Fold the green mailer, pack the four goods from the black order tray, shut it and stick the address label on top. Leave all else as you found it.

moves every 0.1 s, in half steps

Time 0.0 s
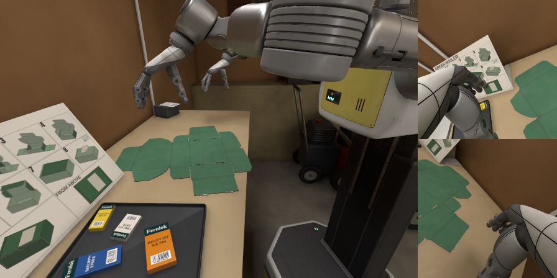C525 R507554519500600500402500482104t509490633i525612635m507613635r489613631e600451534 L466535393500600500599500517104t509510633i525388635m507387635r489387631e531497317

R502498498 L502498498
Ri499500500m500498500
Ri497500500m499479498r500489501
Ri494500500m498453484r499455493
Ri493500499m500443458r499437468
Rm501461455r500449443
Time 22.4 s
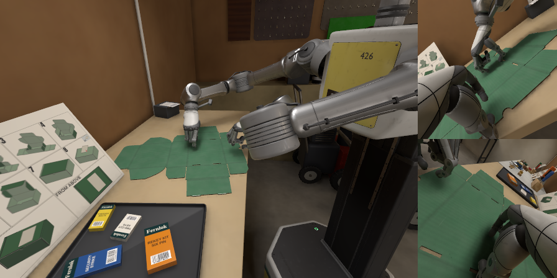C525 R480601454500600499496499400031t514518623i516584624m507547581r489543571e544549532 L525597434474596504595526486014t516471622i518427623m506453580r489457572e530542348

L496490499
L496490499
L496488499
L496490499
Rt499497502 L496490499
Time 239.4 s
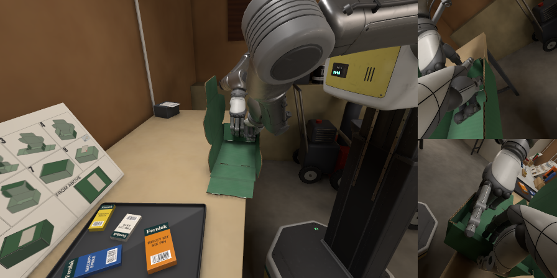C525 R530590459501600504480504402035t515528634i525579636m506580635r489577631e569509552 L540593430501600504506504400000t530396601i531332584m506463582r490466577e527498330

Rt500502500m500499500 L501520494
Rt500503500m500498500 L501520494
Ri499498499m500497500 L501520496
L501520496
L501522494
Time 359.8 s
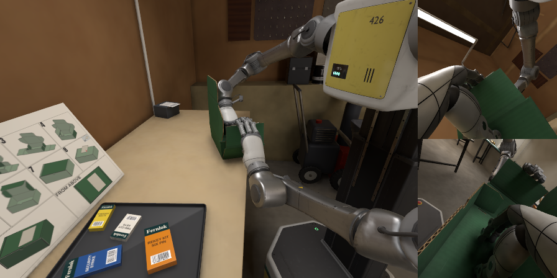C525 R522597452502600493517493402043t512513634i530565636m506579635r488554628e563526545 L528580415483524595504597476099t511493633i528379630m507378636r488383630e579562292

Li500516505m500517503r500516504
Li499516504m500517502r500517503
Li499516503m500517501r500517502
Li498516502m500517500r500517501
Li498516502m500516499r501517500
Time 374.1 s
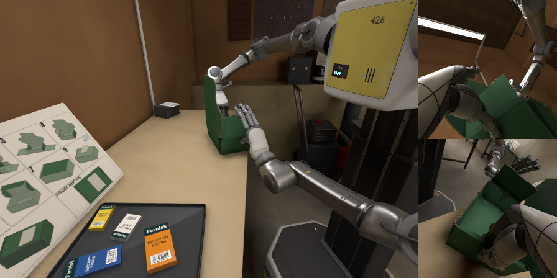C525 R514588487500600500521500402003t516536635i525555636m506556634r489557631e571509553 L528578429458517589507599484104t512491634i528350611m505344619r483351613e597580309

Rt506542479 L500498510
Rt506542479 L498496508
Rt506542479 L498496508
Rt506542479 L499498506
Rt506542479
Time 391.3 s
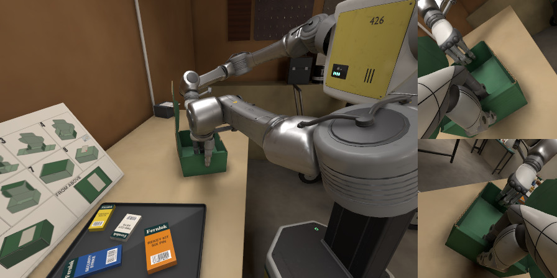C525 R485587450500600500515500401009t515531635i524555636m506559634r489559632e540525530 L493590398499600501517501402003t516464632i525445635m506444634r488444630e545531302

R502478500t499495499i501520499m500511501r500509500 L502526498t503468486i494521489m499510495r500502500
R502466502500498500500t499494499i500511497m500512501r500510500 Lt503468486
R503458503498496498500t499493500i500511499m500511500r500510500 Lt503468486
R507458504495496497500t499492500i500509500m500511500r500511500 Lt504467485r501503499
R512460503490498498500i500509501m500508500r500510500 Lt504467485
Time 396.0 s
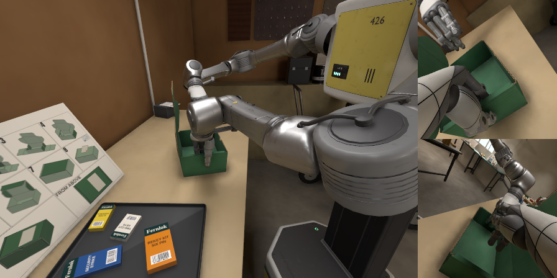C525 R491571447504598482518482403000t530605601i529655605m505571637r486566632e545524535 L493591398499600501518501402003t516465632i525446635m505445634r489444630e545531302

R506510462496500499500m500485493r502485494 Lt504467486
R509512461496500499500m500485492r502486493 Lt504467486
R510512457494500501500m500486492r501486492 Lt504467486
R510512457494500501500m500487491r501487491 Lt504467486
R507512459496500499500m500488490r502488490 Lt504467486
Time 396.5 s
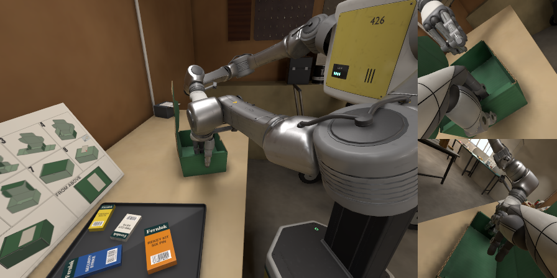C525 R493574438504597478518478404000t530605601i529655605m505549626r488544622e543529531 L493591398499600501518501402003t516465632i525446635m505445634r489444630e545531302

R507514461m500489489r502489490 Lt504467486
R507518461498500500500m500490489r501492491 Lt504467486
R504522462m500493490r500495492 Lt504467486
R504522466m500496492r500497494 Lt504467486
R505520470m500498494r500498495 Lt504467486
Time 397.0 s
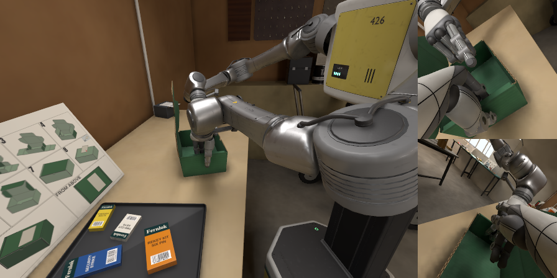C525 R495580426505597477518476405000t530605601i529655605m505532607r490530606e539533525 L493591398499600501517501402003t516465632i525446635m505445634r489444630e545531302

R505514477m500499495r500499495 Lt504467486
R504510482m500500495r500500495 Lt504467486
R502506490m500500495r500500495 Lt504467486
Rm500501495r500500495 Lt504467486
Rm500501495r500500495 Lt504467486
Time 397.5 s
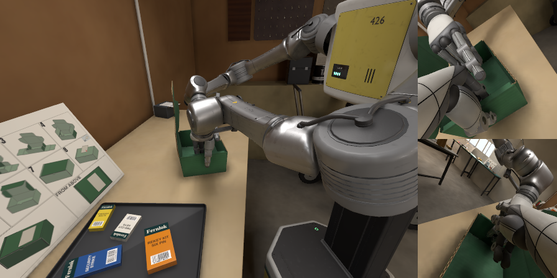C525 R496582422505597476517476405000t530605601i529655605m505532598r490529597e539535523 L493591398499600501517501402003t516465632i525446635m505445634r489444630e545531302

Rm500501495r500500495 Lt504467486
Rm500501495r500500495 Lt503469488i495518491m500508496
R499490506m500501495r500501495 L502518498t501486496i498508496m500504498r500501500
R496476518m500501495r500501496e506492510 L502508498t500501500i501500500m499500500r500499500
R495458530m500501495r500501496 L502502498i500499500m500499500
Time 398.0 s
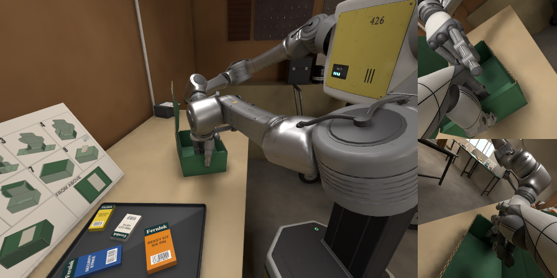C525 R495580424505597476517476405000t530605601i529655605m505534590r490529589e539534524 L493591398500600500517500402005t516467633i526446635m505445634r489444630e545531302

R498446538m500502496r500501495 L502498498m500499500r500499500
R499444551m500502496 L504494499t500499500i499499500m500499500r500499500
R499452569m500502496r499502496 L506492499t500501500i500498500m500498500r500498500
R497460579r499502496 L504490499t499504500i500493500m500493500r500493500
R494464581r500502496 L502488498t499509500i501487499m501486500r500490500
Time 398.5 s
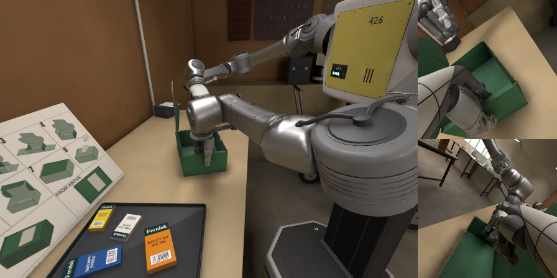C525 R494568438505597476517476405000t530605601i529655605m505537583r490531582e545525534 L493590398500600500517500402010t516469633i525443635m505442634r489442630e545530302

R494470583r500502496 L503476497t498510501i500482500m501485501r500490501
R492472582r500501497 L503462497t498510501i499484500m501486501r500488501
R489480584r500501498 L503444497t498510501i499487501m500488501r500488501
R485490585 L503434495t498510500i500489500m500489500r500487500
R485496587 L505438479500494500500t498510500i500490500m500489500r500487500
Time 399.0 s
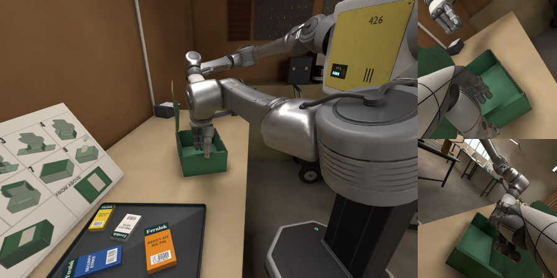C525 R490561464505597476518475405000t530605601i529655605m505537583r490534577e553517542 L493578398500600501518501402051t513485634i525418636m506418636r489421631e543524299

R487498587 L508454457500484500500t498510500i500490500m500489500r500486500
R491498578 L508470436500476500500t498511500i500490500m500489500r500487500
R493496570 L511480425500470498500t498511500i500489500m500489500r500488500
R494494556 L514488419500468498500t499509500i500491500m500491500r500490500
R495496540 L514490417500468500500t499504500
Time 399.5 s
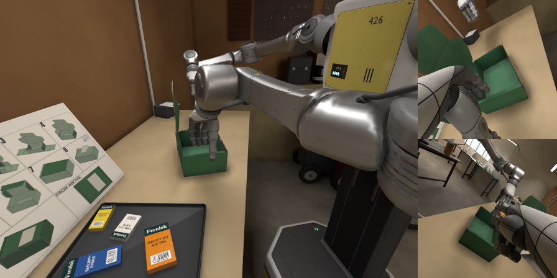C525 R487560483505597476517475405000t530605601i529655605m505537583r490534577e557513546 L495570383500600501537501407083t510501634i525402635m506402636r489402631e553521285

R499498524 L514492417500468500500t500500499
L513494415500468500500t500498500
L502498427500466500500t500498500
L488502444498466500500t500498500
R500500498 L479506456498468500500t500498500
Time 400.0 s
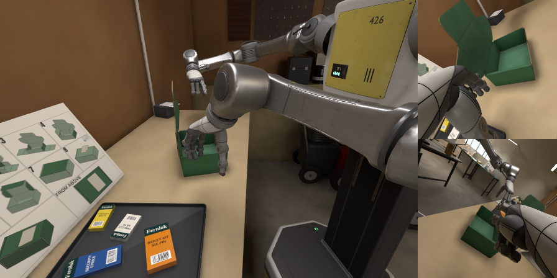C525 R486559488505597476517476405000t530605601i529655605m505537583r490534577e557513546 L496568361499600501567501425086t510501634i525399636m506399636r489398631e567521272

L473510463500468500500
L473510465500468500500e504512501
L475510466500468500500
L473510465500466502500
L473508465500466502500
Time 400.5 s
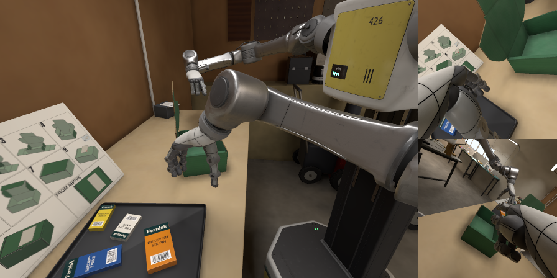C525 R486560488505597476517476405000t530605601i529655605m505537583r490534577e557513546 L489571352500600501586501450085t510500634i525399636m506399636r489398631e569525272

L475510466498468500500
L477510466498468500500
L477508466500466502500
L475508466500466502500
L475510466500468500500
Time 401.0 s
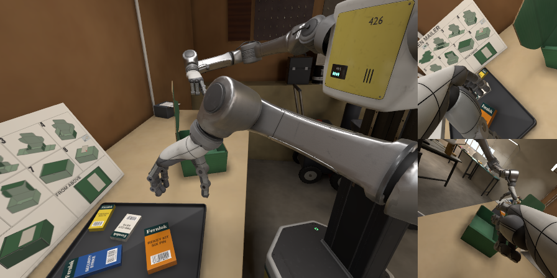C525 R486560488505597476517476405000t530605601i529655605m505537583r490534577e557513546 L481574342500600501598500479085t510500634i525399636m506399636r489398631e569530274

L473510465500468500500
L473508465500468502500
L474508468498468502500
L474508468498468502500
L474508468500468502500e483506519
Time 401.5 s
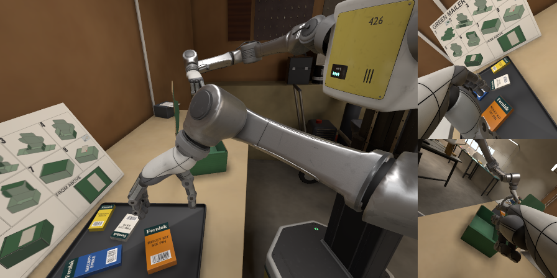C525 R486560488505597476517476405000t530605601i529655605m505537583r490534577e557513546 L474577333500600500600500510085t510500634i525399636m506399636r489398631e567534278

L476514468500470500500
L480520471500472500500
L484524478500478502500
L491522484498484502500
L498514491
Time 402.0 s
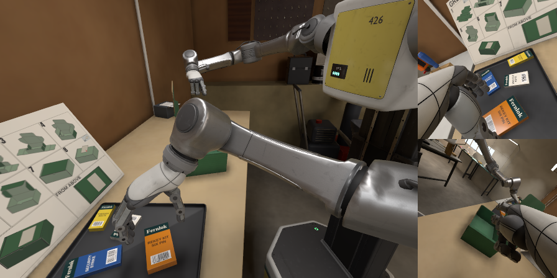C525 R486560488505597476517476405000t530605601i529655605m505537583r490534577e557513546 L469582327500600501595500532085t510500634i525399636m506399636r489398631e565537282

L501504494500496500500
hold
hold
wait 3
R504496499
hold
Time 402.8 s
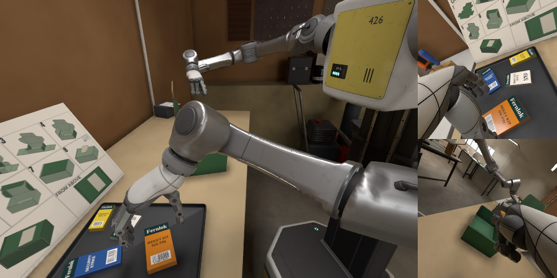C525 R486560488505597476517476405000t530605601i529655605m505537583r490534577e557513546 L468583326500600500594500534085t510500634i525399636m506399636r489398631e565538282

hold
L503506497
L503516497
L502526500
L502532500
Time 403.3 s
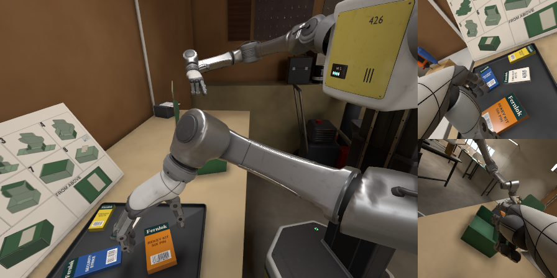C525 R486560488505597476517476405000t530605601i529655605m505537583r490534577e557512546 L468588326500600500594500534085t510500634i525399636m506399636r489398631e565539283

L502534500
L502532502
L502526500
L502516500
L502506500
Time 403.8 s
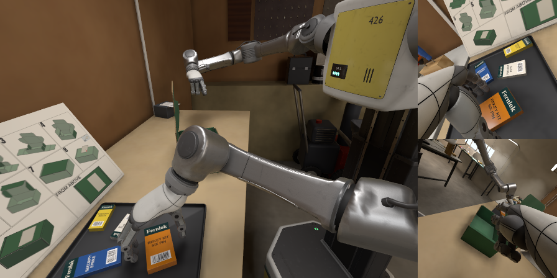C525 R486560488505597476517476405000t530605601i529655605m505537583r490534577e557512546 L468594327500600500594500534085t510500634i525399636m506399636r489398631e566543285

hold
hold
L502500498
L502502498
L502506498
L502506498
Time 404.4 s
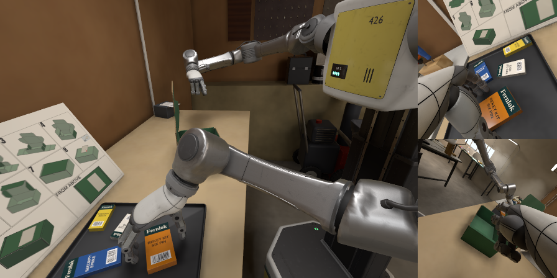C525 R486560488505597476517476405000t530605601i529655605m505537583r490534577e557512546 L468596327500600500594500534085t510500634i525399636m506399636r489398631e566544286

L502504498
L502504498
hold
L502502498
L502504498
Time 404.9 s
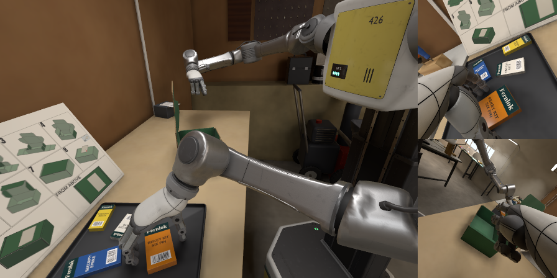C525 R486560488505597476517476405000t530605601i529655605m505537583r490534577e557512546 L468597327500600500594500534085t510500634i525399636m506399636r489398631e566544286

L502504498
L502502498
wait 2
L502498498t500497500i500503500m500503500r500503500
L500496498t501496500i500505500m500505500r500505500
L500494498t501496500
Lt501496500i500505500m500505500r500505500
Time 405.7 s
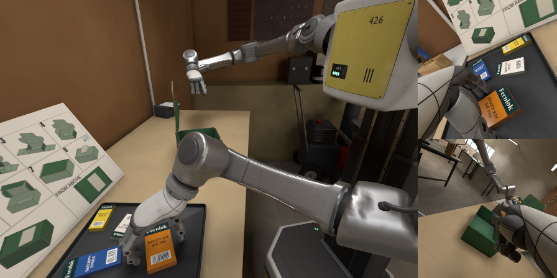C525 R486560488505597476517476405000t530605601i529655605m505537583r490534577e557512546 L468597327500600500594500534077t511496634i525403635m506403635r489402631e566545286

Lt501496500i500505500m500505500r500505500
Lt501496500i500505500m500505500r500505500
Lt501496500i500505500m500505500r500505500
Lt501495500i500505500m500505500r500505500
Lt501495500i500505500m500505500r499505500
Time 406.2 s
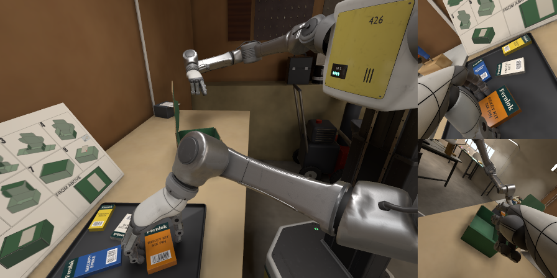C525 R486560488505597476517476405000t530605601i529655605m505537583r490534577e557512546 L468597327500600500594500534063t512490634i525411635m506411635r489410631e566545286

Lt501495500i500505500m500505500r499505500
Lt501496500i500505500m500505500r500505500
Lt500501500i500505500m500505500r500505500
Lt500495500i500502500m500501500r500505500
L504500499t501487499i499504499m500501499
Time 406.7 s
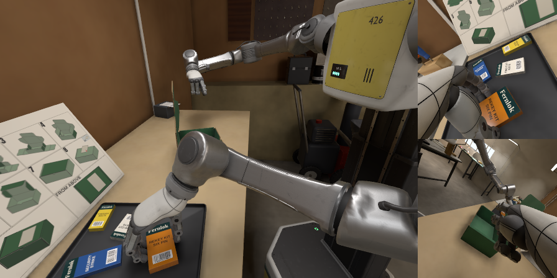C525 R486560488505597476517476405000t530605601i529655605m505537583r490534577e557512546 L468597327500600500594500534056t512488634i525417636m506416636r488417631e566545286

Lt502479498i499507499m500502499r500501500e496494499
Lt501480498m500504499r500502499
Lt501481498i500510499m500506499
Lt501481498
Lt501482497
Lt501481497r500502500
Lt501481497
Lt501481497
Lt501481498
Lt501482498
Lt501482498
Lt501481497
L502498498t501481497
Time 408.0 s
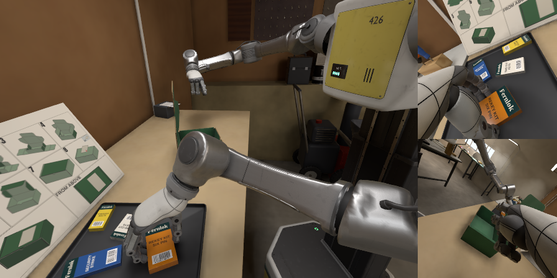C525 R486560488505597476517476405000t530605601i529655605m505537583r490534577e557512546 L468597327500600500594500534053t513485634i525416636m506416635r488415631e566544286

L502484500t501481497
L504468501500502500500t501482497
L511458507500508500500t501482498
L519458515500516502500t501482498
R505496497 L526464522500524500500t501482498
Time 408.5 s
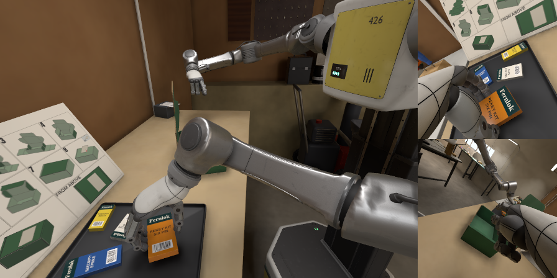C525 R486560488505597476517476405000t530605601i529655605m505537583r490534577e557512546 L470590329499600500596501528053t513485634i525416636m506416635r488415631e567541283

L529472527500530500500t501481497
L531476527500532500500t501481497
L533478528500534498500t501481497
L533476526502534498500t501482497
L533476526502534500500t501482497e507472477
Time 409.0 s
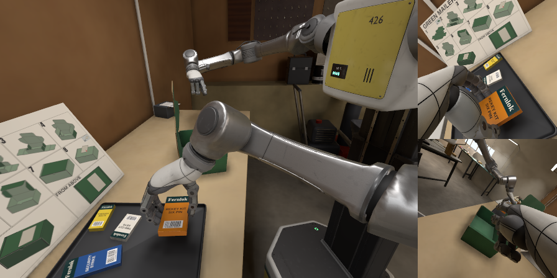C525 R486560488505597476517476405000t530605601i529655605m505537583r490534577e557512546 L478583337499600500600501498053t513485634i525416636m506416635r488415631e570536277

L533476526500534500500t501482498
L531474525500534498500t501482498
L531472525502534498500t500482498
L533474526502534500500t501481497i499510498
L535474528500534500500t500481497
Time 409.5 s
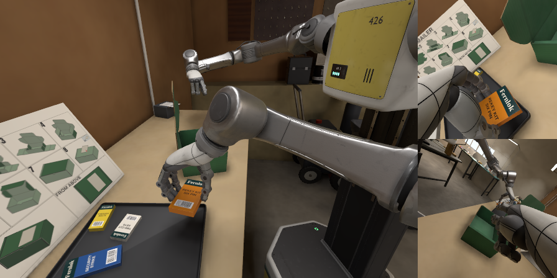C525 R486559488505597476517476405000t530605601i529655605m505537583r490534577e557512546 L485577344499600500595501470053t513485634i525416636m506416635r488415631e572529272

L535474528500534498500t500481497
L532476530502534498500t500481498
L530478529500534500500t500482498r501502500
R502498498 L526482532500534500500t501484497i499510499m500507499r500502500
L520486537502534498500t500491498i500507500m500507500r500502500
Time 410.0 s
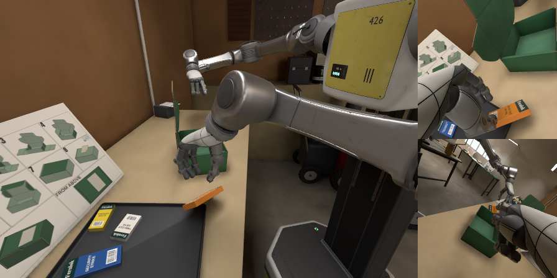C525 R486559488505597476517476405000t530605601i529655605m505537583r490534577e557513546 L494571353499600500579501438027t516468632i524427634m506422634r489419631e570522270

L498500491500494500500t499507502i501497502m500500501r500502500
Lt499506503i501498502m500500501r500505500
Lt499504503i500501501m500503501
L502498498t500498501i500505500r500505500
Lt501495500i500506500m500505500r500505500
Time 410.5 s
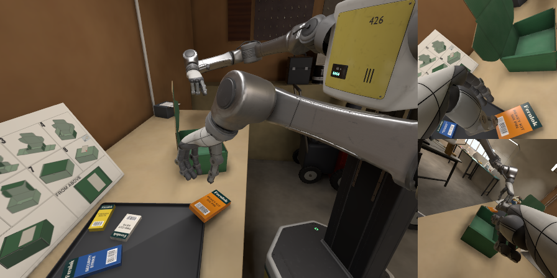C525 R486559487505597476517476405000t530605601i529655605m505537583r490534577e557512546 L493571352499600499580500440025t515470635i525430636m506427636r489424631e571522270

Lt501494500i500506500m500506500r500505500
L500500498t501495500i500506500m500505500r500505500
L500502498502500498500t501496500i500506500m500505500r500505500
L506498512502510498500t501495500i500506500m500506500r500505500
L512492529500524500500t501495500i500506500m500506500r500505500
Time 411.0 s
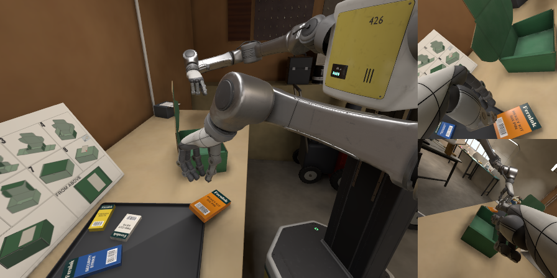C525 R486560487505597476517476405000t530605601i529655605m505537583r490534577e557513546 L493572353500600500578500438009t516462635i525439636m506436636r489433631e570522270

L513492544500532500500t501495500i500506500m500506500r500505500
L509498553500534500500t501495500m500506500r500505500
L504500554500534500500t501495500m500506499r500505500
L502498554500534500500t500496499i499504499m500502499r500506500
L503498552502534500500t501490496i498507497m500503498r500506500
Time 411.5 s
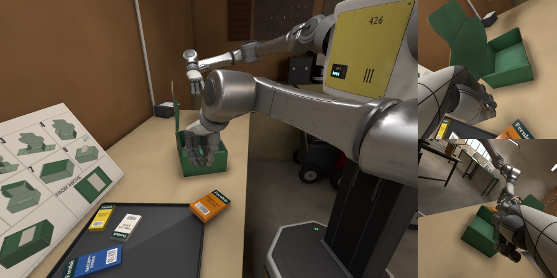C525 R486560488505597476517476405000t530605601i529655605m505537583r490534577e557512546 L494571367500600500555500417000t517456635i525444636m506445635r489441631e561519276

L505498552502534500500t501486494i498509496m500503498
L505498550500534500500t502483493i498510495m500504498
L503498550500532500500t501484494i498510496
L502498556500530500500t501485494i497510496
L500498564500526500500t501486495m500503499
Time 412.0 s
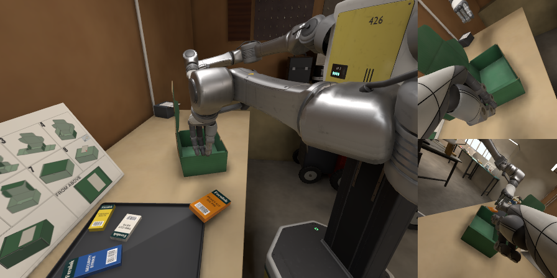C525 R486560488505597476517476405000t530605601i529655605m505537583r490534577e557512546 L494571382500600500527500404000t518452633i526444636m506446634r489445631e550517287

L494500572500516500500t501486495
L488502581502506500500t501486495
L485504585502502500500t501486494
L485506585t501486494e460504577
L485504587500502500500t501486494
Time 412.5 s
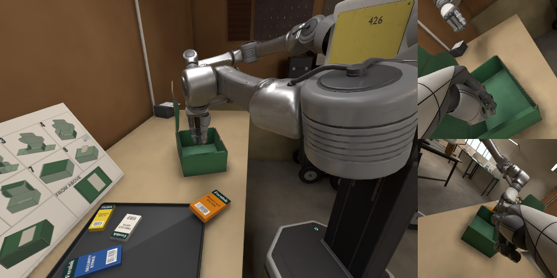C525 R486560488505597476517476405000t530605601i529655605m505537583r490534577e557512546 L490573405501600500519500402000t518452633i525444636m506446634r489445631e538519305

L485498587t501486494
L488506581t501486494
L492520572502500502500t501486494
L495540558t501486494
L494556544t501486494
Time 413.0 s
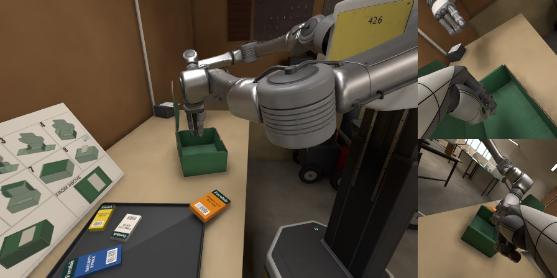C525 R486560488505597476517476405000t530605601i529655605m505537583r490534577e557512546 L487576425501600500517500401000t518452633i525444636m506446634r489445631e532522325

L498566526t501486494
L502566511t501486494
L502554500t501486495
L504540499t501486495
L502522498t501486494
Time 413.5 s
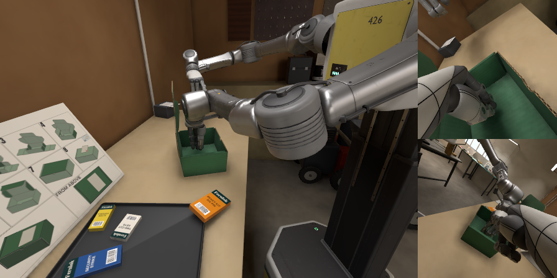C525 R486560488505597476517476405000t530605601i529655605m505537583r490534577e557512546 L486593430501600500517500401000t518452634i525444636m506446634r489445631e534531332

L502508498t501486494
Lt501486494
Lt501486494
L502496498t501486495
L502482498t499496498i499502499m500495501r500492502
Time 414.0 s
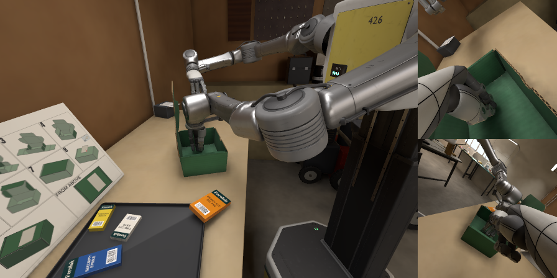C525 R486560488505597476517476405000t530605601i529655605m505537583r490534577e557512546 L486594430500600500517500402000t518452634i525444636m506446634r489445631e534532332

L500464498t496519502i501480502m501475503r500478503
L500446498t494533502i502463501m500463502r500462500
L503434497t494539501i500468500m500465500r500471499e485460493
L506432481t496527498i499478497r500484498
L508436463r500492498
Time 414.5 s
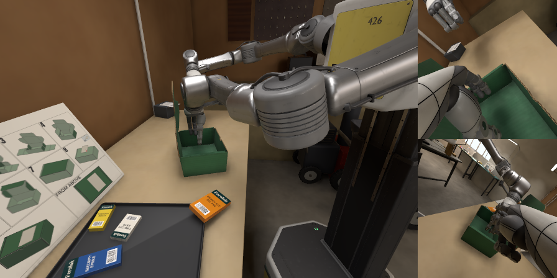C525 R486560488505597476517476405000t530605601i529655605m505537583r490534577e557512546 L486579428500600500517500402073t511493634i525405636m507403636r489406632e532524328

L511448443500498500500m500498499r500495499
L514462427500496500500
L516482420500490498500
L514496417500484498500
L515502415500480500500
